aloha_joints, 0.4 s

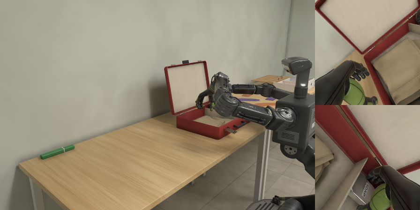R joints 94 26 -89 76 56 -78 45, 645 -161 45, 1 -26 -96, 100 5 0, 72, tips 15 4 125, 20 91 126, 4 90 125, -13 91 122, -27 92 108. L joints 123 56 -96 111 85 -82 55, 476 230 184, 0 0 -100, -100 0 0, 56, tips 15 -11 124, 21 -82 125, 4 -82 125, -13 -83 121, -28 -85 109. Torso joints 222. Base. Camera -393 1522 628, 68 -68 -26, -71 -71 -2
[2.148, 0.986, -1.670, 1.945, 1.483, -1.436, 0.966, 0.59, 0.015, -0.011, 0.124, 0.021, -0.082, 0.125, 0.004, -0.082, 0.125, -0.013, -0.083, 0.121, -0.028, -0.085, 0.109, 1.636, 0.455, -1.549, 1.321, 0.978, -1.362, 0.779, 0.75, 0.015, 0.004, 0.125, 0.020, 0.091, 0.126, 0.004, 0.090, 0.125, -0.013, 0.091, 0.122, -0.027, 0.092, 0.108, 0.222, 0.000, 0.000, 0.000]

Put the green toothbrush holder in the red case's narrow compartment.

[2.148, 0.986, -1.670, 1.945, 1.483, -1.436, 0.966, 0.58, 0.015, -0.011, 0.124, 0.021, -0.082, 0.125, 0.004, -0.082, 0.125, -0.013, -0.083, 0.121, -0.028, -0.085, 0.109, 1.691, 0.444, -1.511, 1.296, 1.020, -1.417, 0.728, 0.75, 0.015, 0.004, 0.124, 0.020, 0.091, 0.126, 0.004, 0.090, 0.125, -0.013, 0.092, 0.121, -0.027, 0.092, 0.108, 0.222, 0.000, 0.000, 0.000]
